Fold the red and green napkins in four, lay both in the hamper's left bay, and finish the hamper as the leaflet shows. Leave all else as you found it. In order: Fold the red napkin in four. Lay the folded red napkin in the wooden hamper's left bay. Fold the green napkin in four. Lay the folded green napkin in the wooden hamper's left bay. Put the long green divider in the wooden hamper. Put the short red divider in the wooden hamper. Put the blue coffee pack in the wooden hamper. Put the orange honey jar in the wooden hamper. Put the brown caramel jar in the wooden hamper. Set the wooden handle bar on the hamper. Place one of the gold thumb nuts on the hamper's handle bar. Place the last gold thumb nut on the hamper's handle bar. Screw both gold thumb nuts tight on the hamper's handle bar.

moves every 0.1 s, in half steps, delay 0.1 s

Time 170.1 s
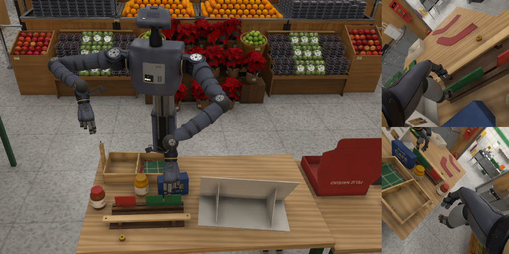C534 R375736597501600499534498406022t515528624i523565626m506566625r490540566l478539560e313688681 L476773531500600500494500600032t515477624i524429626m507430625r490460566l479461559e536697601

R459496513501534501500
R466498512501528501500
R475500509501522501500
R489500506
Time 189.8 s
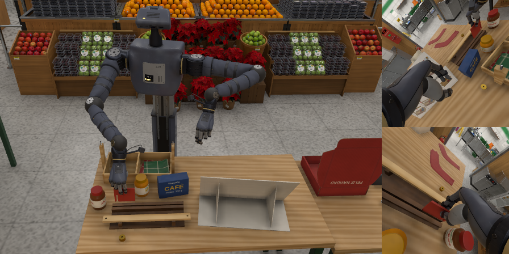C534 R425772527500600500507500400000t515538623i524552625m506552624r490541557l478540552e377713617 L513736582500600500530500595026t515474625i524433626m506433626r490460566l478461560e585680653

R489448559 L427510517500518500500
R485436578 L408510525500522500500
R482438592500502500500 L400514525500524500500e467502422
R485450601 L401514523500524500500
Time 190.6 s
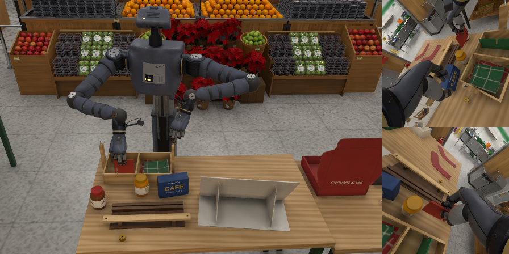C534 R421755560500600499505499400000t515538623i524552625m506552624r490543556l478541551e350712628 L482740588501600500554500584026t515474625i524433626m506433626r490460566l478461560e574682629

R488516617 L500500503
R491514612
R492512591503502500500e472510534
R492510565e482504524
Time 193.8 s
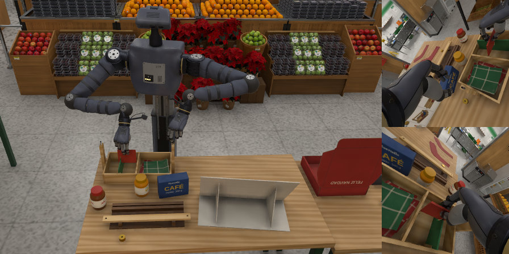C534 R417769593498600494495494400000t515538623i524551625m508552625r490543556l478541551e341722644 L481741589501600500554500584026t515474625i524433626m506433626r490460566l479461560e573682628

R500510500
hold
R500502500
hold
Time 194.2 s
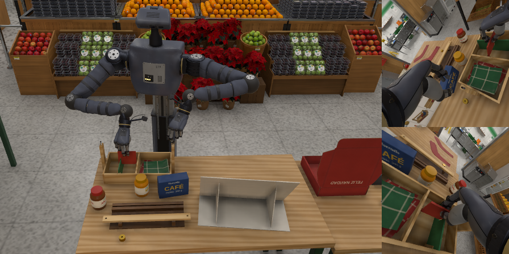C534 R417771593498600494495494400000t515538623i524551625m508552625r490543556l478541551e341723645 L481741589501600500554500584026t515474625i524433626m506433626r490460566l479461560e573682628

hold
hold
R499504501
R499508501t508538478m497482489
R500512500
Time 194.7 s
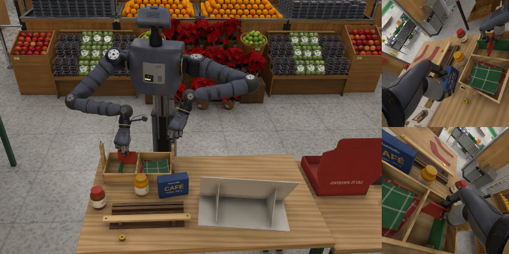C534 R417771594498600494495494400000t515538623i524551625m508552625r490543556l478541551e341724645 L481741589501600500554500584026t515474625i524433626m506433626r490460566l478461560e573682628

R501516501
R501514501
R500510500e499498499
hold
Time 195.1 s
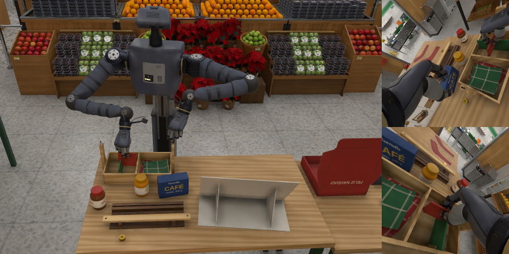C534 R417774594498600494495494400000t515538623i524551625m506552625r490543556l478541551e342725646 L481741589501600500554500584026t515474625i524433626m506433626r490460566l479461560e573682628

hold
hold
R500512500
R500526500
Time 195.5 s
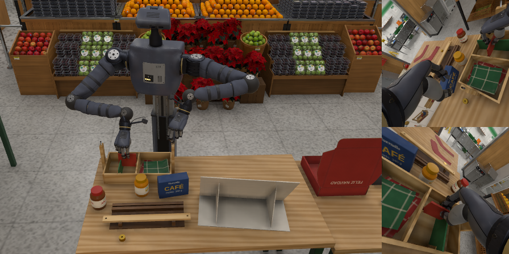C534 R417775594498600494495494400000t515538623i524551625m506552625r490543556l478541551e341724645 L481741589501600500554500584026t515474625i524433626m506433626r490460566l479461560e573682628

R501536501
R500540500
R500532500
R500520500
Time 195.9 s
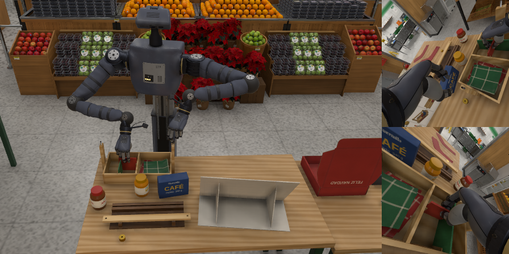C534 R417783594498600494495494400000t515538623i524551625m506552625r490543556l478541551e343727647 L481741589501600500554500584026t515474625i524433626m506433626r490460566l479461560e573682628

hold
Ri493477487
hold
hold
Rt504521491i497488494m499491495
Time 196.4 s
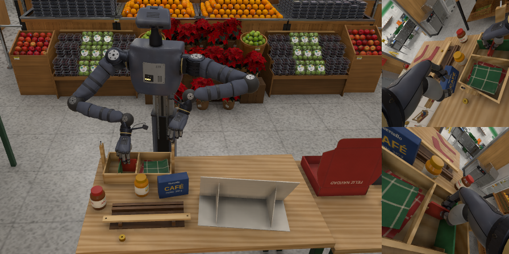C534 R417784593498600494495494400000t515538623i523551625m506552625r490543556l478541551e343728647 L481741589501600500554500584026t515474625i524433626m506433626r490460566l479461560e573682628

Rt501500500i501500500m500499500
Rt500498500i500501500m500501500
R497504500t500498500i500503500m500503500
Rt500497500i500504500m500504500
R499500501t500493500i501511500m500509500r500499502l500499501
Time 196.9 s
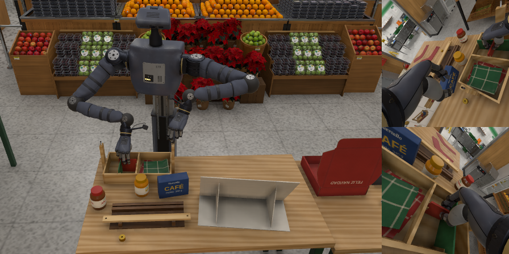C534 R417784594498600494495494400003t515535624i524553625m506554625r490543556l478541551e343728648 L481741589501600500554500584026t515474625i524433626m506433626r490460566l478461560e573682628

Rt500490500i500513500m500512500r500497503l501497503
Rt500493500r500498506l501498505
Rr500499504
Rt500499501r500500503
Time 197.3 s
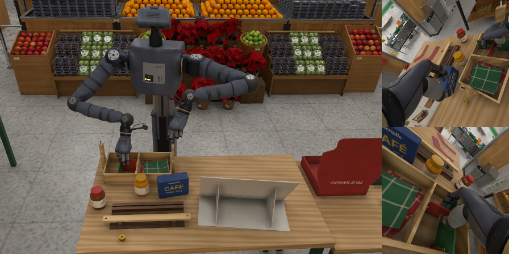C534 R417784594498600494495494400024t515527624i525565625m506566625r490540559l479539554e343728648 L481741589501600500554500584026t515474625i524433626m506433626r490460566l479461560e573682628

Rr500500502l500501503
Ri499500500r500500502
R500496500r500500502l500500502
R500490500r500500502l500500501
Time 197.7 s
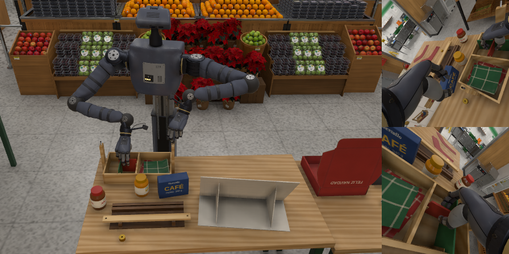C534 R417784594498600494495494400027t515526625i524567625m506567625r490540563l478540558e343728648 L481741589501600500554500584026t515474625i524433626m506433626r490460566l479461560e573682628

R500478500r500500502l500500501
R501464501r500500502e494484489
R501456501
R500458500
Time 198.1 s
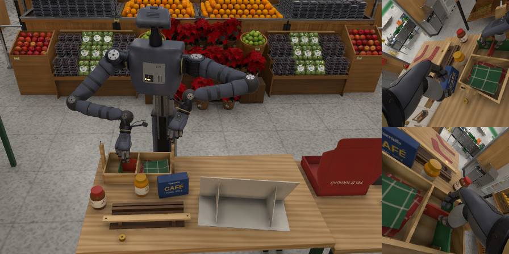C534 R417778594498600494495494400026t515526625i523567625m506567625r490540566l478540559e342726647 L481741589501600500554500584026t515474625i524433626m506433626r490460566l479461560e573682628

R500468500l501499500
hold
hold
hold
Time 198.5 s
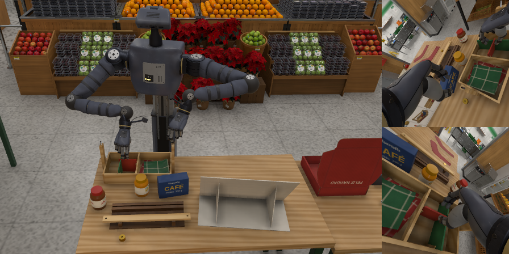C534 R417773594498600494495494400026t515526625i523567625m506568625r490540566l479539559e341724645 L481741589501600500554500584026t515474625i524433626m506433626r490460566l479461560e573682628

R500500500
R501500499t500496500i500505501m500504501 L503500500
R517496489500498497500t500488500i500513501m500513501 L520498497500498500500
R539492474501494493500t500480499i500521500m500520500 L541494493500494500500
R565490460503490489500t500479500i500520500m500521500e538502462 L566492487500490500500
R585488449503486486500e549500453 L586490481500486500500
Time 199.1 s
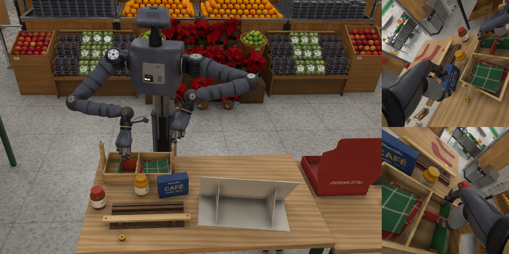C534 R421772591501600494497495400048t515516625i523579626m506579626r490540566l479539559e344725643 L485740588501600500553500585026t515474625i524433626m506433626r490460566l479461560e576682632

R593486443501486484500m500506500e558502453 L595490481501486501500
R593486443503486483500e561500456 L595490481500486500500
R592486441503486483500e562498457 L590492482500486500500
R590488440503486483500e566496459 L589492484500484500500
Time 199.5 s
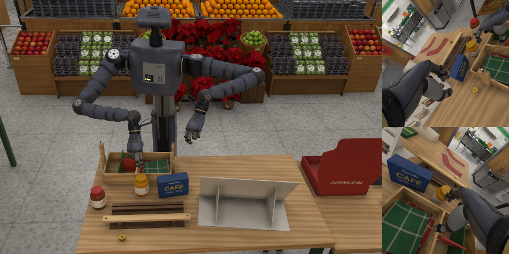C534 R440770580512599498506497400076t515501625i523592626m506592626r490540566l479539559e356725633 L505738584500600500544500590026t515474625i524433626m506433626r490460566l479461560e584680648

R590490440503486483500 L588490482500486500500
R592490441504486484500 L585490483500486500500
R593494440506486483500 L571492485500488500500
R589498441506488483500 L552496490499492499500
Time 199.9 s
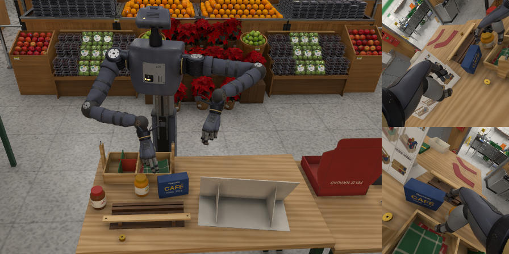C534 R460768567523597503517499401076t515501625i523592626m506592626r490540566l479539559e371724624 L523736581500600500534500594026t515474625i524433626m506433626r490460566l478461560e587680661

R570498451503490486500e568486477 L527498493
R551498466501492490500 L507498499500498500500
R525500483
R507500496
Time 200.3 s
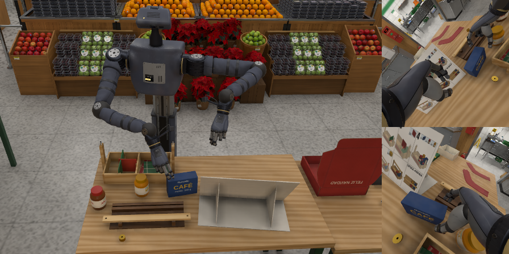C534 R477767557532594509525501403076t515501625i523592626m506592626r490540566l479539559e386721619 L531736579500600500530500595026t515474625i524433626m506433626r490460566l478461560e588680665

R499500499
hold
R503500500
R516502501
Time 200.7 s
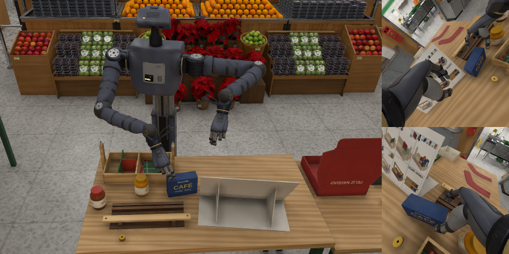C534 R478767556533594509525500403076t515501625i523592626m506592626r490540566l479539559e387721619 L530735579500600500530500595026t515474625i524433626m506433626r490460566l479461560e588680665

R530508504
R544520507e540500497 L500500500
R548534505500502500500e544490493
R531542503e531488491
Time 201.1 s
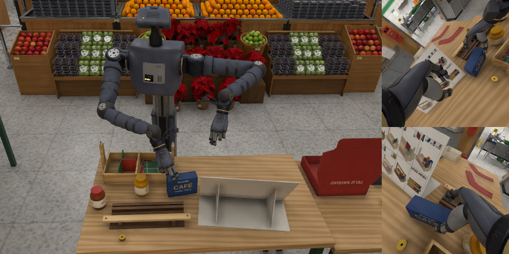C534 R483769557533594509525500403076t515501625i523592626m506592626r490540566l479539559e392721619 L530736579500600500530500595026t515474625i524433626m506433626r490460566l479461560e588680665

R510544501e516492496
R499534501e507500501
R497520500e504504501
R499510501
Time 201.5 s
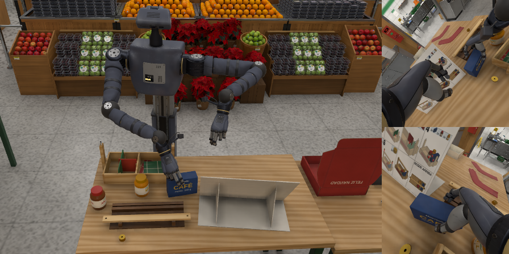C534 R488778557533594508524500403076t515501625i523592626m506592626r490540566l479539559e397719618 L530735579500600500530500595026t515474625i524433626m506433626r490460566l479461560e588680665

hold
hold
hold
Rt500502500i500498500m500496500
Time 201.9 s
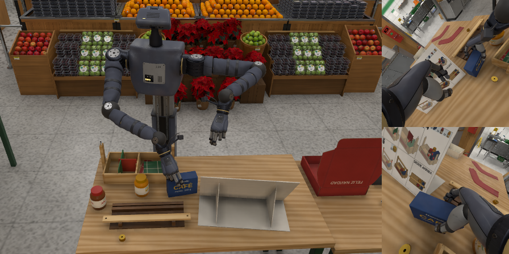C534 R488779557533594508524500403076t515501625i523592626m506592626r490540566l479539559e397720618 L530736579500600500530500595026t515474625i524433626m506433626r490460566l479461560e588680665

Rt500510500i500490500m500488500
Rt500510500
Rt500510500i500490500m500488500
Rt500509500i500489500m500489500
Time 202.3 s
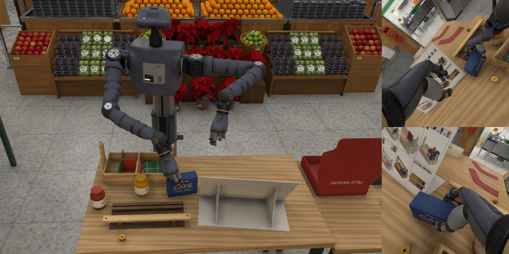C534 R488779557533594508524500403060t515508625i523584626m506583626r490540566l479539559e397720618 L530735579500600500530500595026t515474625i524433626m506433626r490460566l478461560e588680665

Rt500509500i500489500m500494500
Rt500497500i500494500m500500499
Rt501507499i500496499m500495498
Rt502525495i499488497m500486496r500500497l500501498
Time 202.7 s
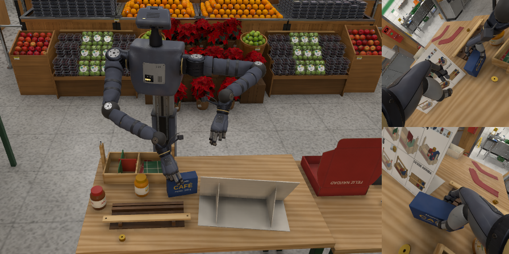C534 R488779557533594508524500403049t515512625i524576626m506577626r490540566l479539559e397720618 L530736579500600500530500595026t515474625i524433626m506433626r490460566l479461560e588680665

Rt504542488i498481495m500480494l500500497
Rt504545485i498478494m499478492r500500497l501500497
R500492500t504546484i497475493m499476491r500500497l501500498
R500480500t504545484m499475491r500500497l501501498
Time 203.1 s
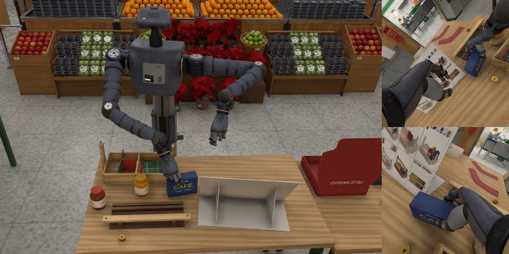C534 R488779557533594508524500403045t515515624i524575625m507575625r490540563l479539557e397720618 L530736579500600500530500595026t515474625i524433626m506433626r490460566l479461560e588680665

R500460500t504543485m499476492l500500498
R500444500t504540487i498478494m499478493r500500497l500500498
R500442500t503535490i499481495m499481494l500500498
R501452501t502530492i499484496m500484495r500501497l500501498
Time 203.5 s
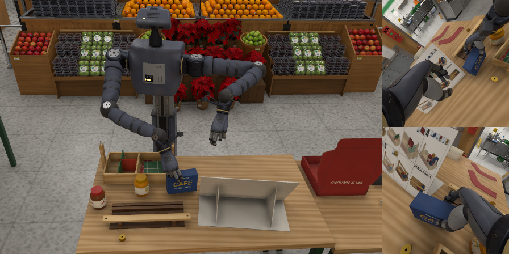C534 R488773557533594508524500403044t515515625i523574625m506574625r490540560l479539554e396718617 L530736579500600500530500595026t515474625i524433626m506433626r490460566l479461560e588680665

R501472501t502527494i499486497m500486496l500501498
R500490500t502525495i499487497m500487496
Rt502524496i499488498m500487497r499501499l500501499
Rt502525495i499487497
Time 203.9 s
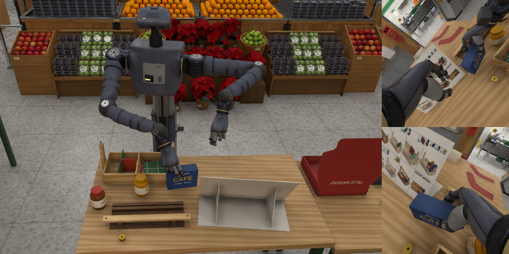C534 R488767557533594508524500403045t515514624i523574625m506574625r490541557l479540552e395715616 L530736579500600500530500595026t515474625i524433626m506433626r490460566l479461560e588680665

R497494503500498500500t502530493i499485497m500485496l500501499 L497500503
R483484509500492500500t503534492i499484496m499484495r500501499 L485506510500506500500
R463470514501484499500t503537490i498482496m499482494e450480493 L466516520500510500500
R439454519503474500500t504538490m499481494r500501499e425468493 L445526530500516500500
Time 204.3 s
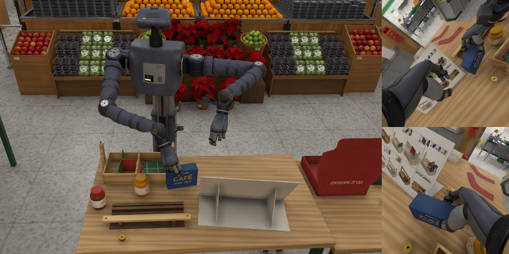C534 R487765558532594509527500404045t514513624i524574626m506574626r490542557l478542551e393715615 L529736580500600500532500595026t515474625i524433626m506433626r490460566l479461560e588680665

R424442526503466500500r500501499e411462496 L430532537500522500500
R418436529503464500500t504536490m500482494 L425534541500524500500
R420440527504464501500t503535491i499483496m500483494 L431532541500524500500
R420456527504462501500t503533492i499484496m500484495 L445526533500520500500
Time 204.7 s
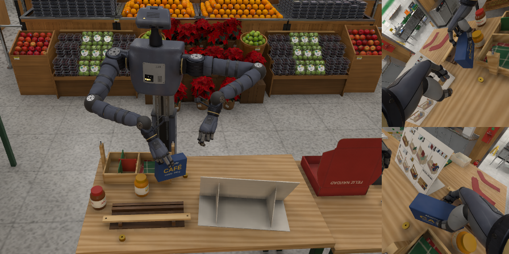C534 R472755563529594517547502412045t514514624i523573626m506574626r490543556l478542551e375708615 L516743587500600500545500589026t515474625i524433626m506433626r490460566l479461560e587680661

R418474529504462501500t503531493i499485496m499485495 L462520524500514500500
R418486532504464501500t503529494i498486497 L479510513
R418492532503464503500t503528494i498487497m499486496 L492502506
R415496532503462503500m500487496
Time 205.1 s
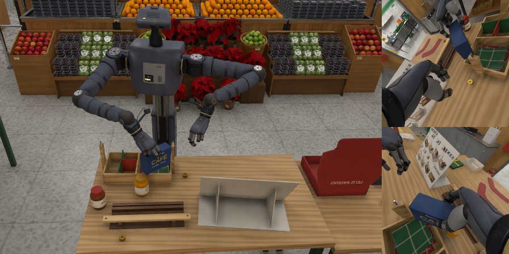C534 R455748569522594526568504427045t515513624i524573626m506574626r490543556l478542551e361704619 L507747592500600500554500584026t515474625i524433626m506433626r490460566l479461560e586681656

R415498532504464501500t502527494i499487497
R421500529504464501500t502528494i499486497m500486496e459496524
R427502529503462503500t502530494e468492519
R425502527503462503500t503532492i499485496m499485495
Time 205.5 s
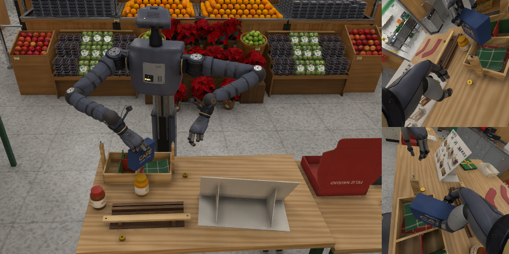C534 R435748577511594532587506451045t515513624i524574626m506574626r490543556l478542551e349704626 L507747592500600500554500584026t515474625i524433626m506433626r490460566l479461560e586681656

R422502530503462503500
R420504530503462503500
R418504532501462504500t503533492i498484496m500484495
R418502532501462504500t503534492
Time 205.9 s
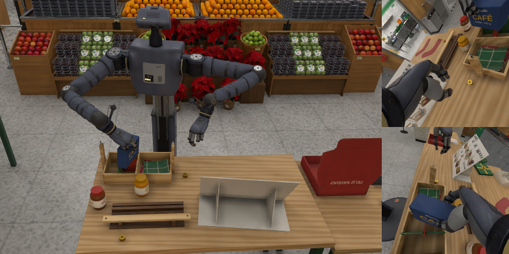C534 R421749582502594534596508474045t515514624i524574625m506574626r490543556l478542551e344704629 L507747592500600500554500584026t515474625i524433626m506433626r490460566l479461560e586681656

R422500530503464503500
R437502524503470503500t503533492e482490513
R456502519501478501500e487488507
R477500511t503531493
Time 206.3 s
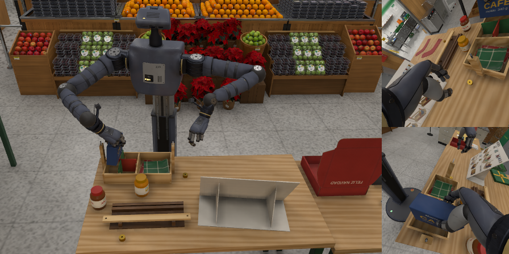C534 R404750588491594534600510499045t515514624i523574625m506574626r490543556l478542551e339703633 L507747592500600500554500584026t515474625i524433626m506433626r490460566l479461560e586682656

hold
R500498500501500501500
hold
Ri499485497m499485495
